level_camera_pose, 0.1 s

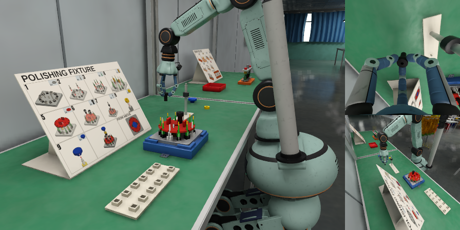R -33 239 1157, -8 100 2, 36 4 -93, 21, tips 0 -19 146, 17 9 146, -16 9 146. Base. Camera 347, 0 29 96, 100 0 0
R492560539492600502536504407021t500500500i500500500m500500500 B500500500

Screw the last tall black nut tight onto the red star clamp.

R493558526492600499548503412006t500505498i494497497m506497497
